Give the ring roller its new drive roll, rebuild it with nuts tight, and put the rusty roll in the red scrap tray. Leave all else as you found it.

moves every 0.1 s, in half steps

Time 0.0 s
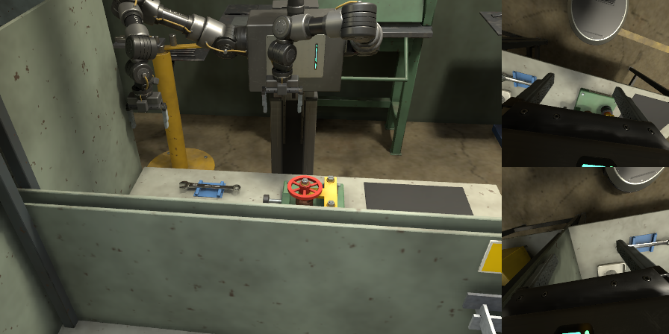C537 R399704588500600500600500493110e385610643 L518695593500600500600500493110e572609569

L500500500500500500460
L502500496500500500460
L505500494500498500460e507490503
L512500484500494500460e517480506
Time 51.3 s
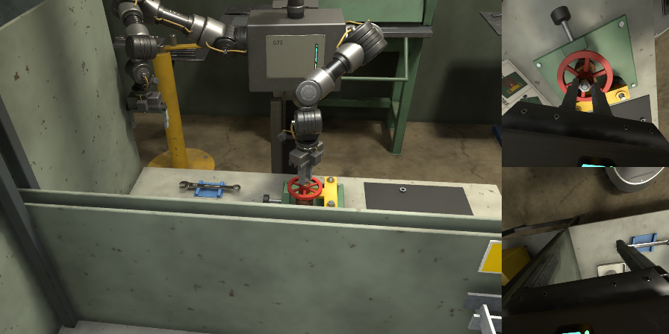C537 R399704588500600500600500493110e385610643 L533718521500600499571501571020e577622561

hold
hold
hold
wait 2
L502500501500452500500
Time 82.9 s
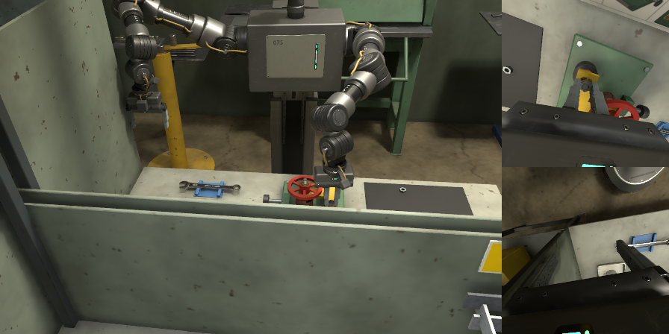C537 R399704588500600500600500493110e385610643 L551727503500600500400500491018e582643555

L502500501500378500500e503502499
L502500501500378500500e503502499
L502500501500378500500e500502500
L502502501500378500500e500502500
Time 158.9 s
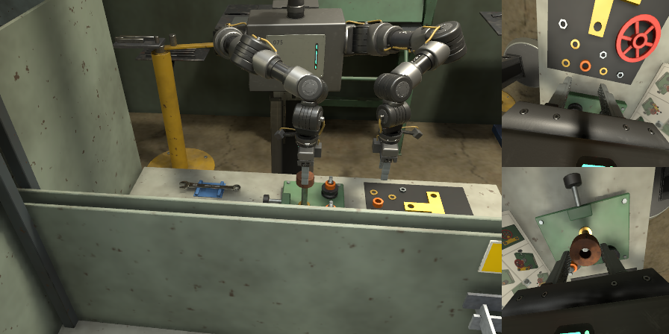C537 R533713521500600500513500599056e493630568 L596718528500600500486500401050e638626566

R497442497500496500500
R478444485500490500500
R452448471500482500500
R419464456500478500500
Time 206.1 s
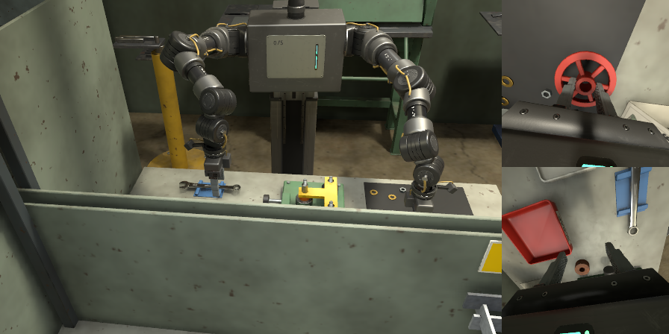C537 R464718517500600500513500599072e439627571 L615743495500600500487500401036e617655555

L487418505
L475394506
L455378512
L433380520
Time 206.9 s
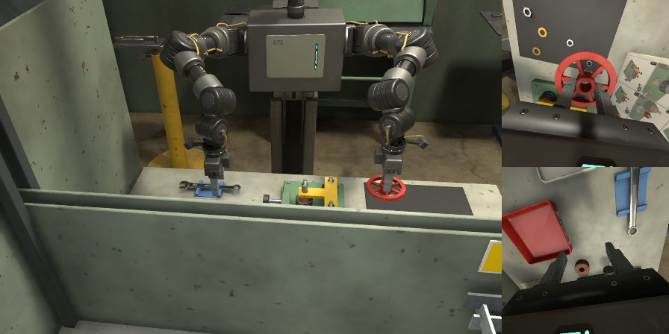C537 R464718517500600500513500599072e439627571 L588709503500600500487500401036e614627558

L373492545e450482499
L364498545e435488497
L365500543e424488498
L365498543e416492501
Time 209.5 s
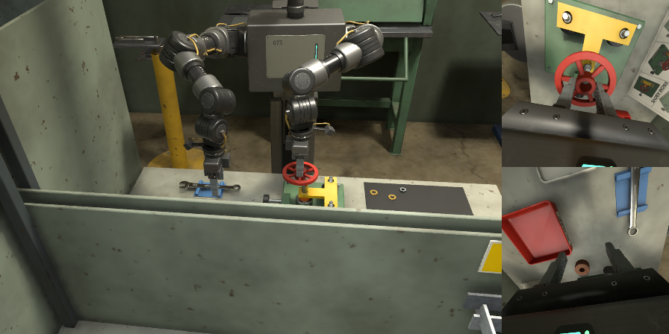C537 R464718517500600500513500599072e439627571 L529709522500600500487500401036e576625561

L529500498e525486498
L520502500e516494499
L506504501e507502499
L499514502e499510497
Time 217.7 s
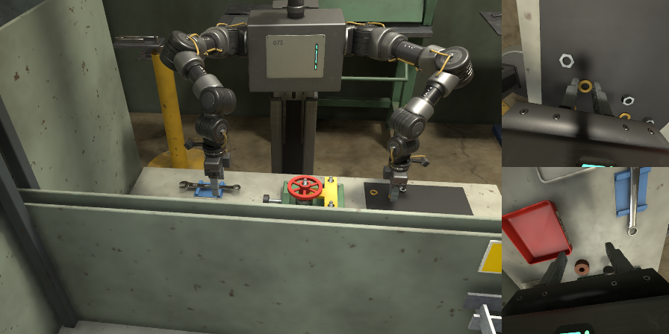C537 R464718517500600500513500599072e439627571 L610751537500600500487500401026e650647569

L500488500
L499474502
L497458503
L495434502
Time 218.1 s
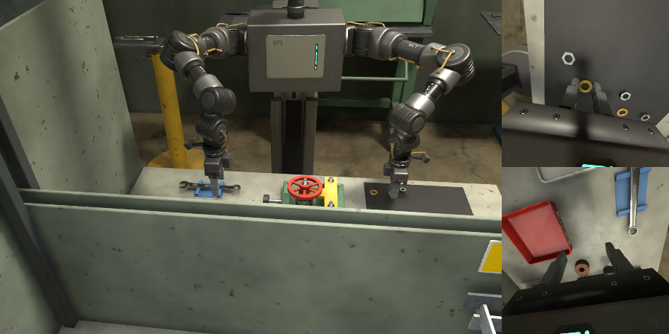C537 R464718517500600500513500599072e439627571 L610747537500600500487500401026e651645570

L489414499
L472396494e483430503
L449392487
L421402485
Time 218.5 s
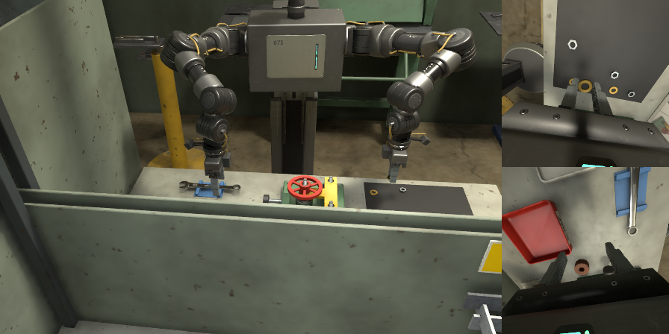C537 R464718518500600500513500599072e439627571 L605727536500600499487499401026e648632571

L400420487
L385442482
L378460479
L374482477e387486463
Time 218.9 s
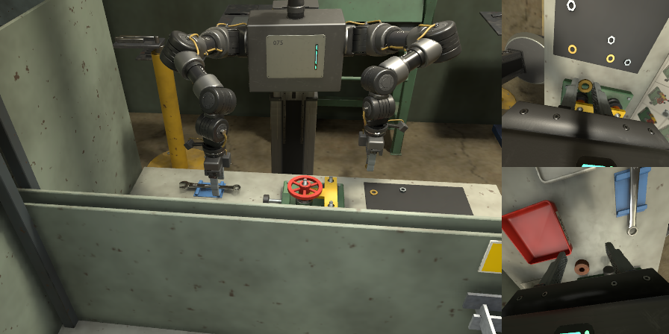C537 R464718517500600500513500599072e439627571 L582714532500600500487500401026e630624564

L378496474e385498467
L378502474e383504472
L377502476e379508479
L375500475e373510488
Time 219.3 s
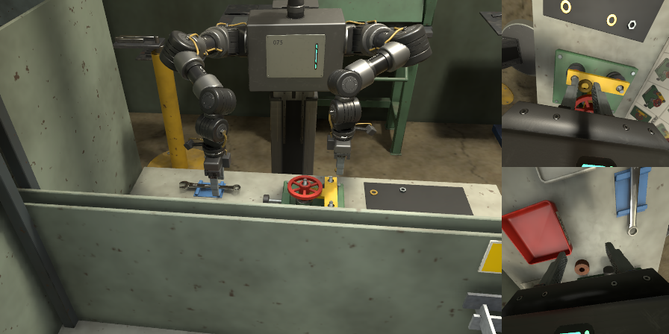C537 R464718517500600500513500599072e439627571 L557713527500600500487500401026e606624558

L375500475e372514496
L388500479e384514503
L410500485
L441498490
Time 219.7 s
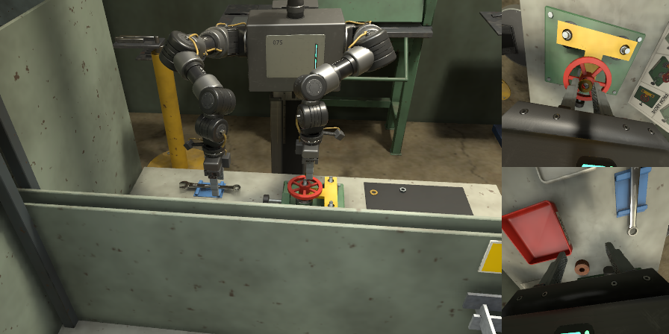C537 R464718517500600500513500599072e439627571 L534713523500600500487500401026e582627558

L462498491
L483498494
L495500497500498500500
hold
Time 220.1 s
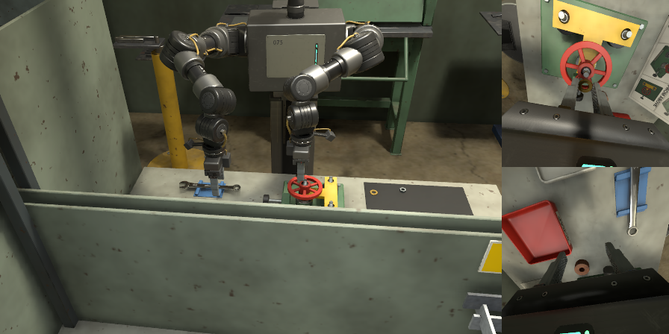C537 R464718517500600500513500599072e439627571 L529713521500600500487500401026e576628560

hold
hold
L516504499
L529510498
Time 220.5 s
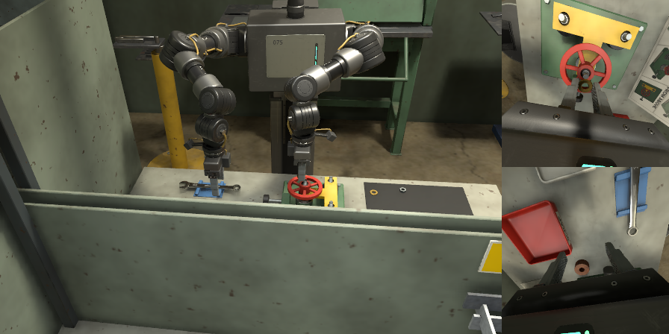C537 R464718517500600500513500599072e439627571 L531714521500600500488500401026e577628559

L525512498
L512510499
L500510500
L497512501
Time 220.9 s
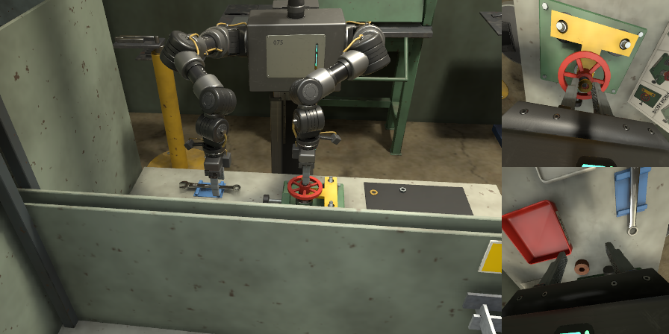C537 R464718517500600500513500599072e439627571 L533716521500600500488500401026e580630558

L498514504
L501512503
L502514501
L500512500
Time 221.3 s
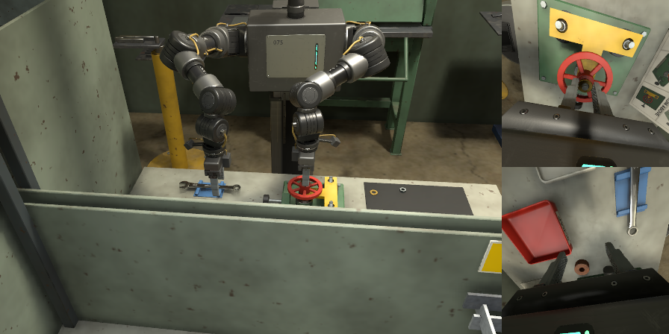C537 R464718517500600500513500599072e439627571 L533719521500600500487500401026e580631558

L499510502
L500508500
hold
hold
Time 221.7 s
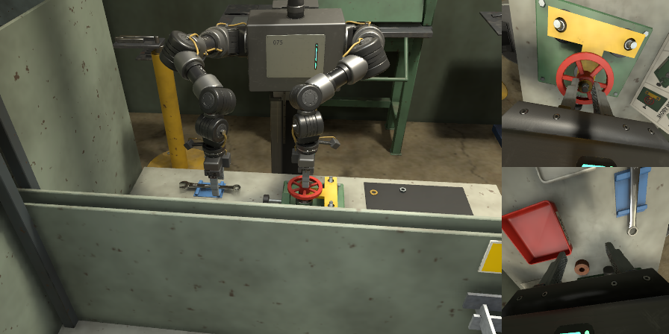C537 R464718517500600500513500599072e439627571 L533720521500600500488500401026e580633557

hold
L499500502500500500515
hold
hold
hold
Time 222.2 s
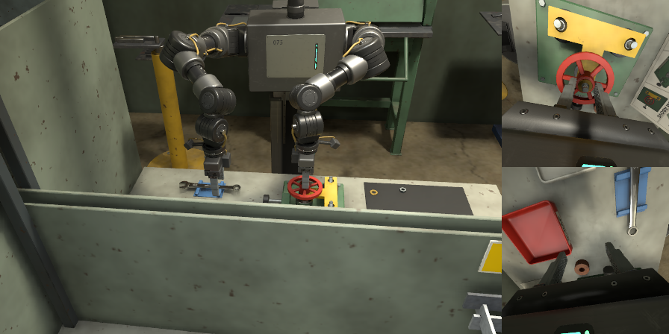C537 R464718517500600500513500599072e439627571 L533720521500600500488500401041e580633557

hold
hold
L500496500
L500492500
L502482501
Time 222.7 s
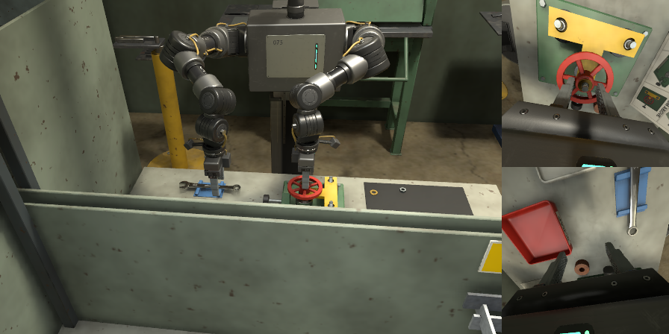C537 R464718517500600500513500599072e439627571 L533719521500600500488500401041e580632558

L501468503
L513454500
L537444495
L573452490
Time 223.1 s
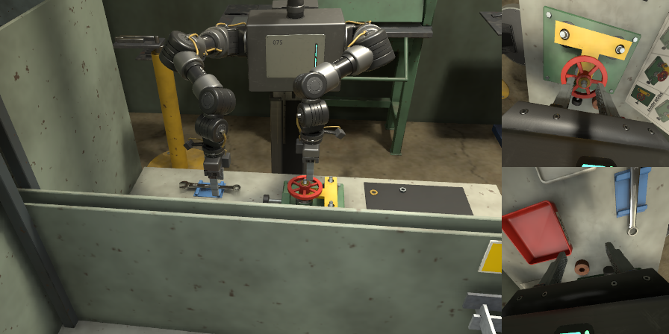C537 R464718517500600500513500599072e439627571 L538710521500600500487500401041e583627558

L602472485e587466503
L623492482
L629502483
L628512485
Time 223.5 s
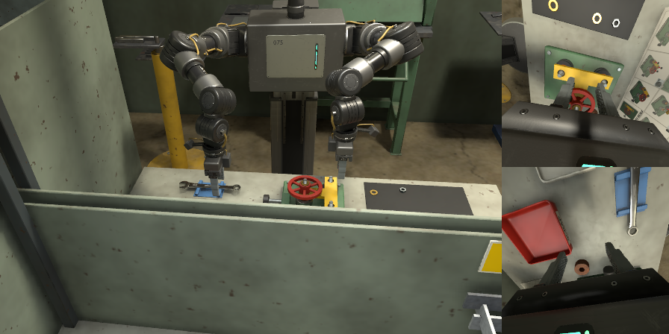C537 R464718517500600500513500599072e439627571 L563708517500600500488500401041e603622559

L624522489
L616544488
L601568483
L578590483
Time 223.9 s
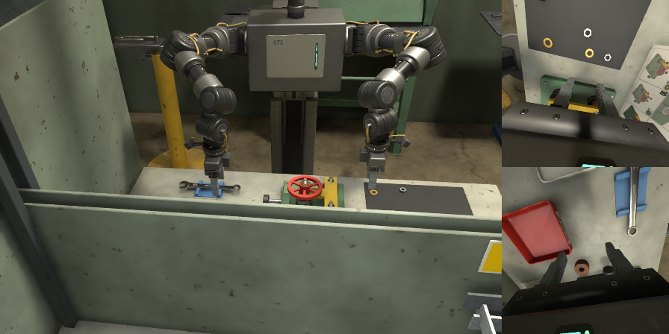C537 R464718518500600500513500599072e439627571 L585719514500600500487500401041e620627560

L561608488e530564492
L536606493e513560491
L520596494
L507572494
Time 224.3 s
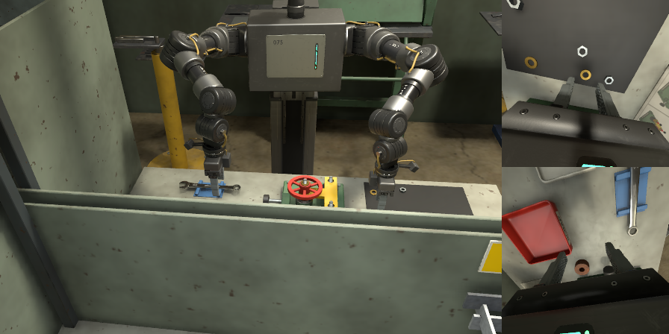C537 R464718517500600500513500599072e439627571 L592740513500600501487501401041e624640558

L501550498
L500530500
hold
hold
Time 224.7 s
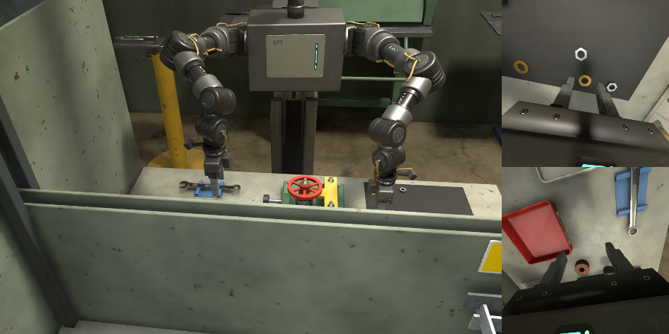C537 R464718517500600500513500599072e439627571 L592745512500600500487500401041e623645557

hold
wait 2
L499510502
L498522504
L497526503
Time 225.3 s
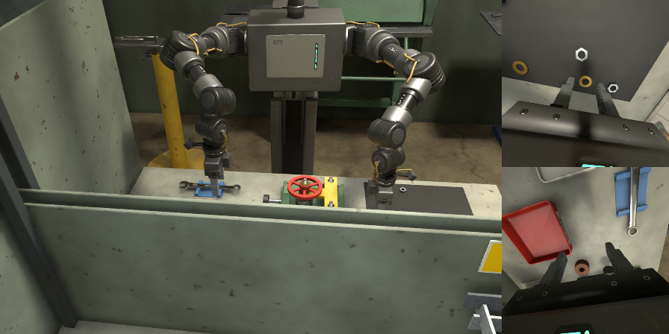C537 R464718517500600500513500599072e439627571 L592747513500600500488500401041e623647557

L497522501
L498514499
L498510499
L498508499e503516499
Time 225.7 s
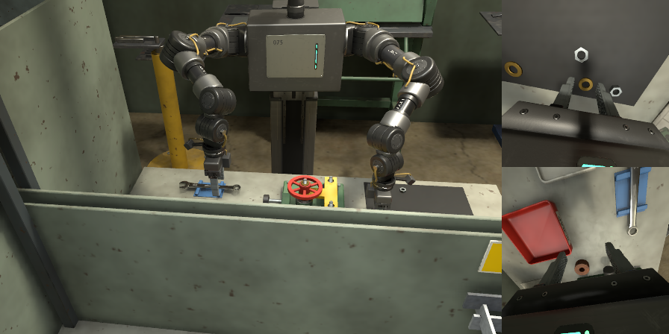C537 R464718517500600500513500599072e439627571 L592751513500600500488500401041e622649556

L500508500e507520499
Le504510500
L502502501500500500460
hold
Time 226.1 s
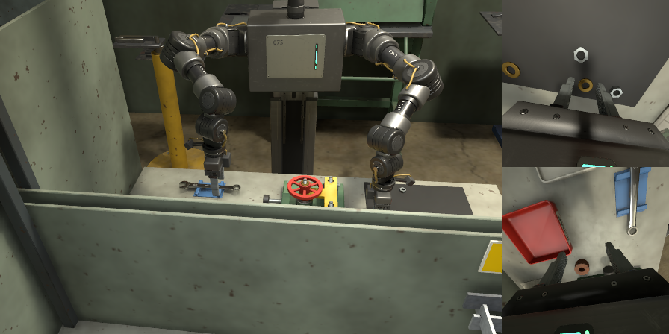C537 R464718517500600500513500599072e439627571 L592751513500600500487500401041e623651557

hold
hold
hold
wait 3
L500498500
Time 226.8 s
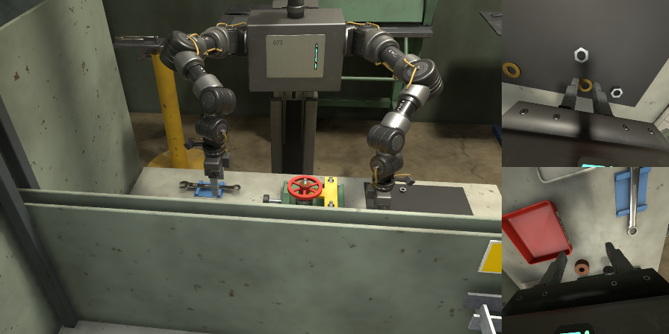C537 R464718518500600500513500599072e439627571 L592751513500600500487500401026e623651557

L501490498
L499474497
L498456499
L493434501
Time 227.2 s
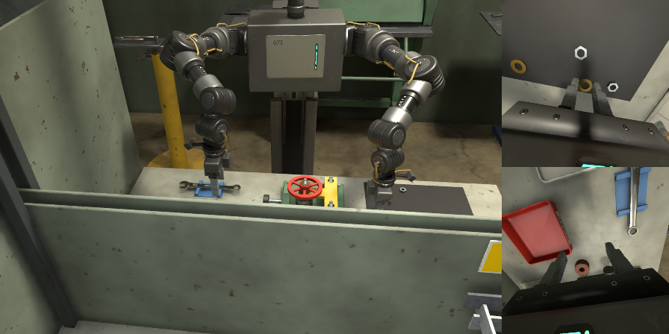C537 R464718517500600500513500599072e439627571 L592745513500600500487500401026e624648557

L485420500
L466406493
L441404488
L415420483
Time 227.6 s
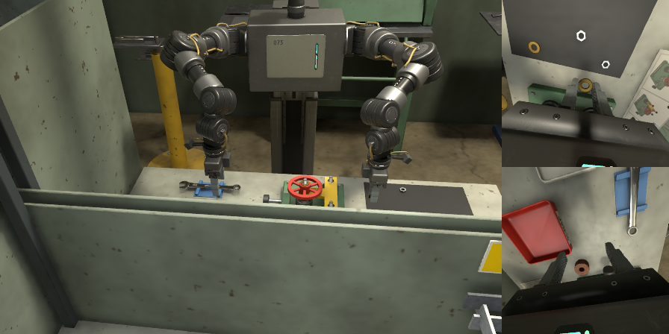C537 R464718517500600500513500599072e439627571 L583726511500600500487500401026e620638557

L395444480e401470489
L382472478e382488489
L380488478
L394498482
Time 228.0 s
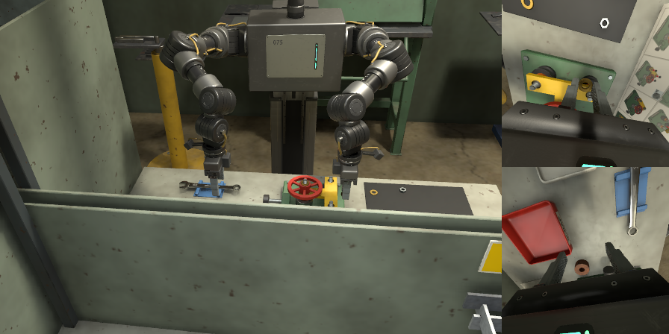C537 R464718517500600500513500599072e439627571 L559721506500600501487501401026e597635555

L413500484
L441500488
L462498491
L483498494
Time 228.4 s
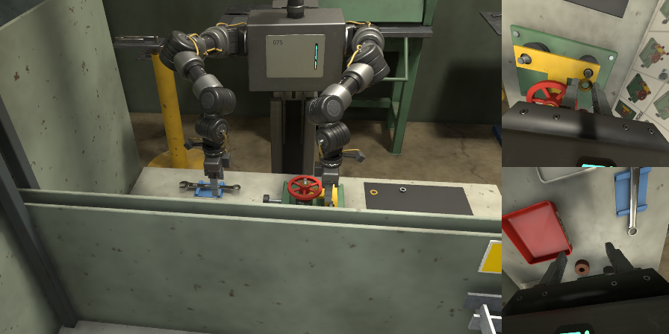C537 R464718517500600500513500599072e439627571 L548721504500600500488500401026e580638556

hold
L500500500
hold
hold
L516506499
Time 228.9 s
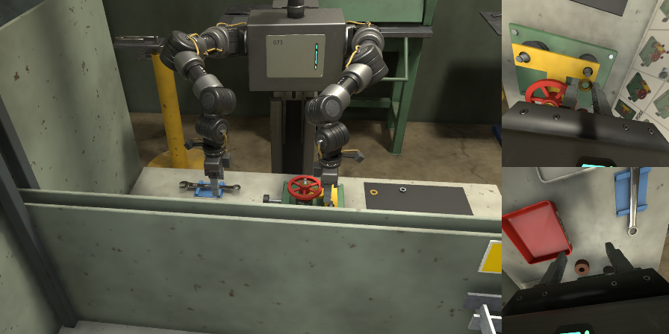C537 R464718517500600500513500599072e439627571 L548721504500600500487500401026e579638557

L529514496
L524516496
L510512498
L500510500
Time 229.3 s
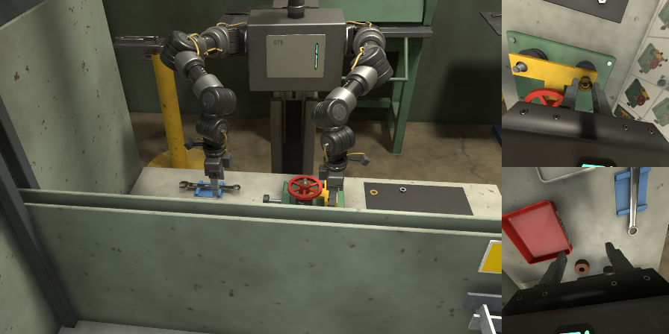C537 R464718517500600500513500599072e439627571 L552723503500600500487500401026e582639556

L499510502
L499512502
L500512500
L502514501
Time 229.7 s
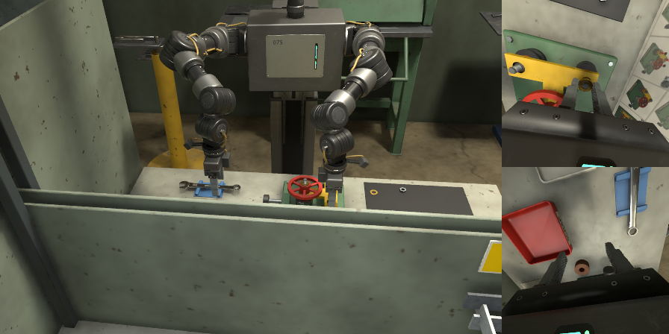C537 R464718517500600500513500599072e439627571 L551726503500600500487500401026e582641555

L502512501
L502512501
L499510502
hold
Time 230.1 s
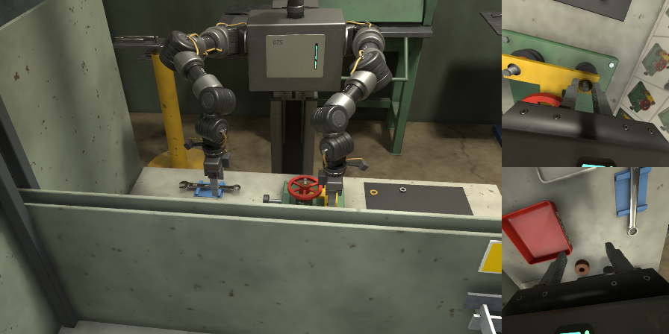C537 R464718517500600500513500599072e439627571 L551728503500600500487500401026e582643555

hold
hold
L500500500500500500515
hold
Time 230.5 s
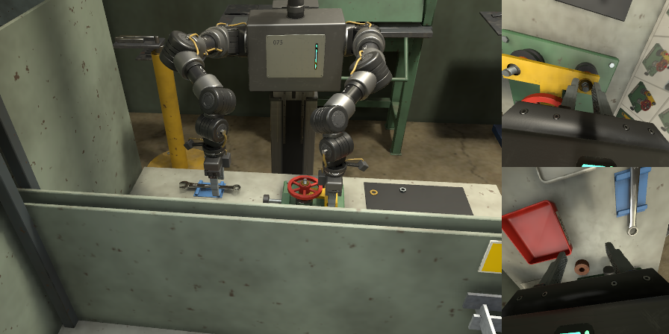C537 R464718517500600500513500599072e439627571 L551728503500600500488500401031e582643555

hold
hold
hold
L499494502
L499486502
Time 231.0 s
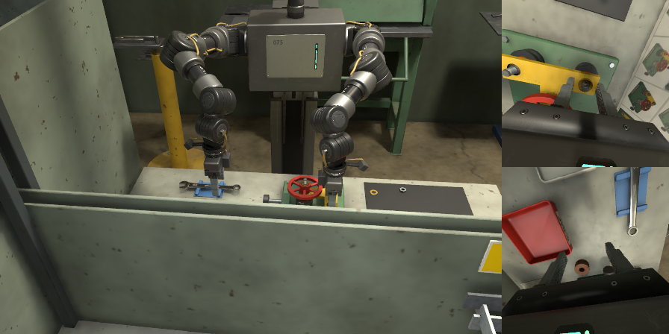C537 R464718517500600500513500599072e439627571 L551728504500600500487500401041e582643555

L499470502
L505456504
L527448519
L554450540
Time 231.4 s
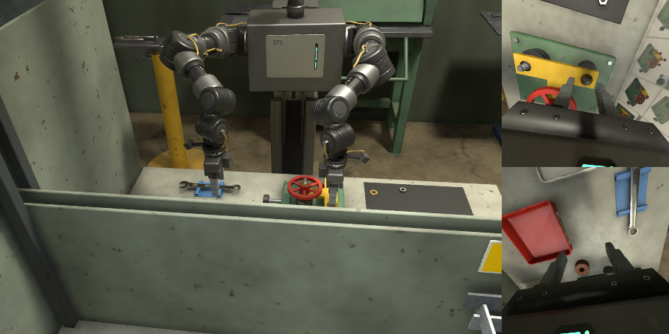C537 R464718517500600500513500599072e439627571 L553720505500600500487500401041e586637556

L581466562e633438509
L595488580e644450518
L603500592e645468525
L604506594e643484533
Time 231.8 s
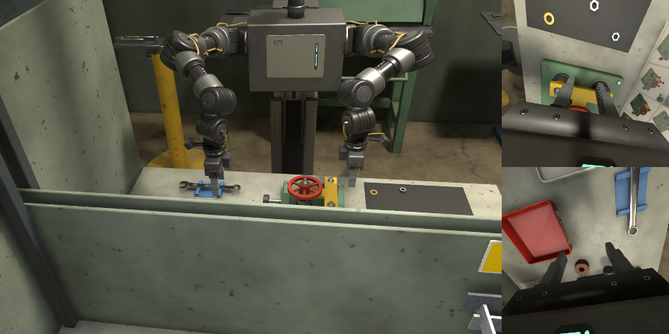C537 R464718517500600500513500599072e439627571 L571716520500600499488499401041e615627559

L604520594
L600540593
L586570580
L567596564
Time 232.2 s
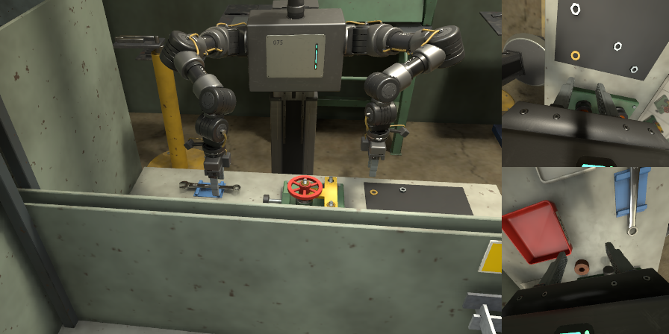C537 R464718518500600500513500599072e439627571 L591724538500600499487499401041e639630566

L543602540
L523592522
L508570510500502500500
L500546504
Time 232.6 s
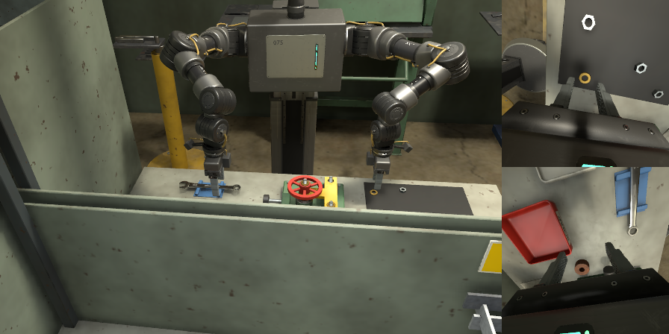C537 R464718517500600500513500599072e439627571 L597743543500600500487500401041e645643566

L499524502
hold
hold
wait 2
L496514498
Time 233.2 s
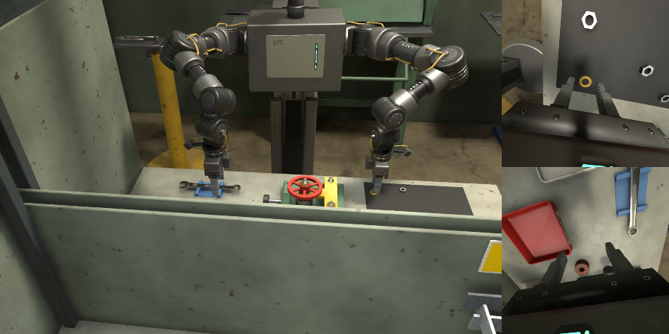C537 R464718517500600500513500599072e439627571 L597746544500600500487500401041e644645566

L495530497
L494528499
L497518501
L499508502
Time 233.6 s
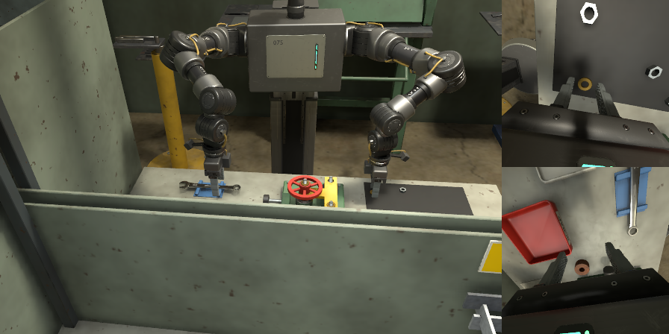C537 R464718517500600500513500599072e439627571 L596750543500600500487500401041e643649565

L501506503
L501504503
hold
hold
L500500500500500500460
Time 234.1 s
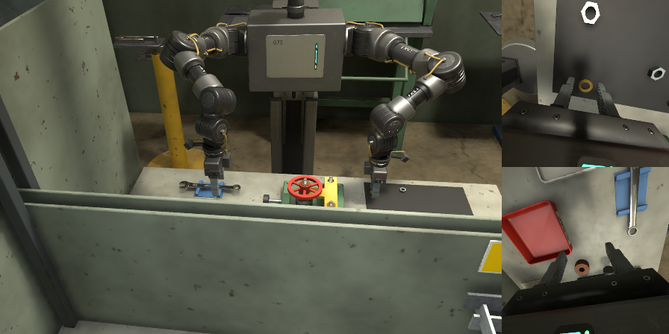C537 R464718517500600500513500599072e439627571 L596751544500600500487500401041e643650565

hold
hold
hold
hold
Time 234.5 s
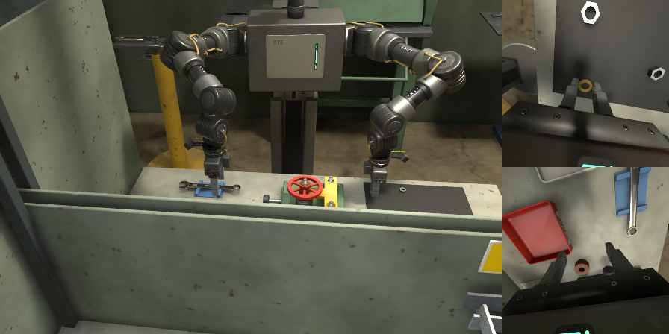C537 R464718517500600500513500599072e439627571 L596751544500600500487500401026e643649565

hold
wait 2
L500496500
L500488500
L500476500
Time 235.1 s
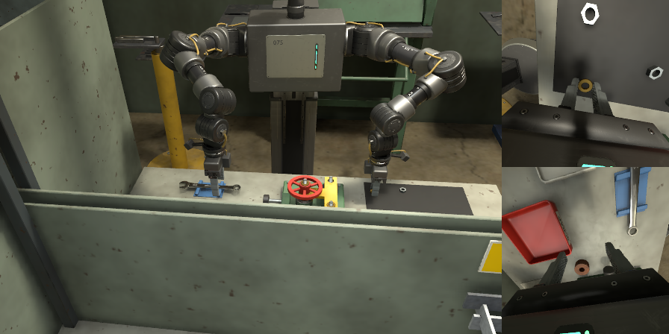C537 R464718517500600500513500599072e439627571 L596750544500600500487500401026e643649565

L498462499
L492440498
L483418499
L461404493
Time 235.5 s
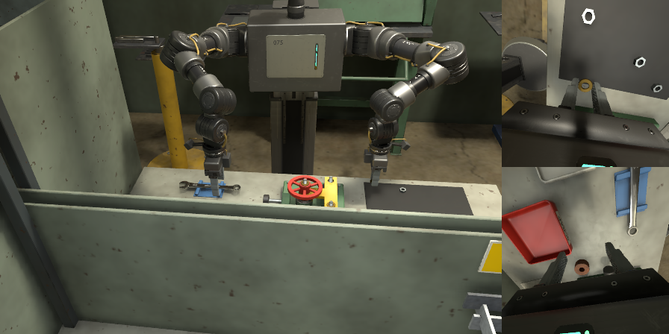C537 R464718517500600500513500599072e439627571 L594736543500600499487499401026e644642566

L438402487e450432488
L410420480e421442476
L392442476e403460471
L385468477e393482468
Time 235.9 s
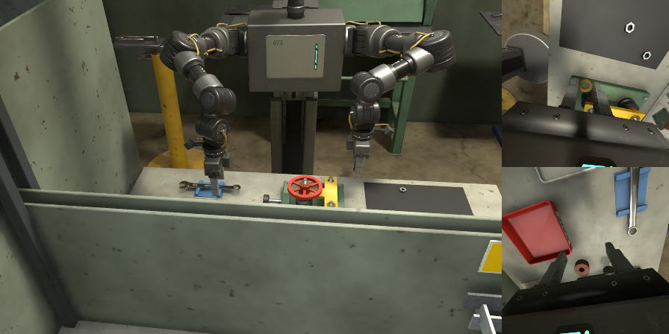C537 R464718517500600500513500599072e439628571 L575721539500600500487500401026e630630562

L387486478e394494471
L400500482e404502478
L416502485
L441502488
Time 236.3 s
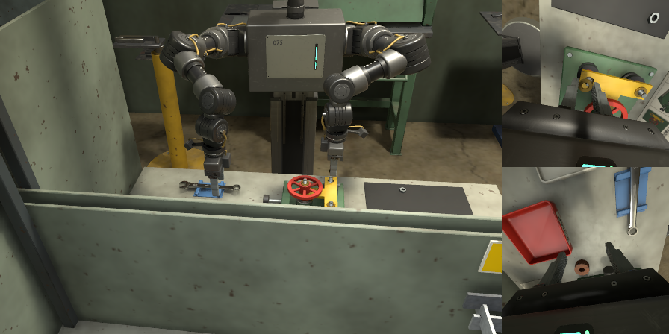C537 R464718517500600500513500599072e439627571 L555721536500600500487500401026e610630557

L460500490
L483500494
hold
hold
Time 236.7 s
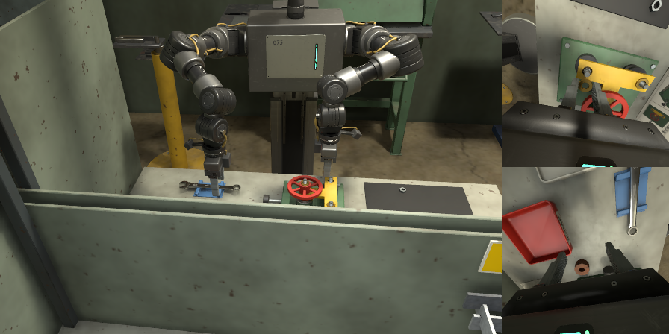C537 R464718517500600500513500599072e439627571 L552721535500600500487500401026e605631556

hold
hold
L516506499
L529514496
L525514498
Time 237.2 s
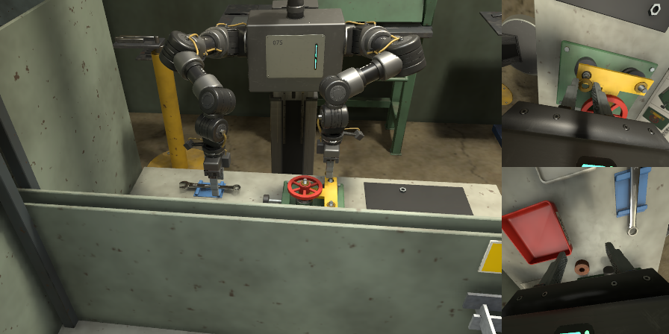C537 R464718517500600500513500599072e439627571 L554722534500600500487500401026e607631556

L512510499
L500510500
L497510501
L497512501
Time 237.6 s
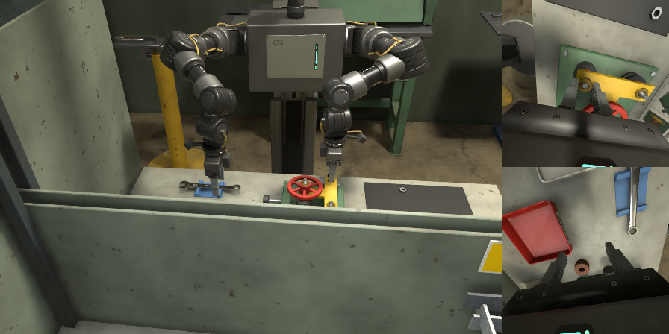C537 R464718517500600500513500599072e439627571 L556725534500600500487500401026e608633556

L498512499
L500514500
L498514499
L498512499
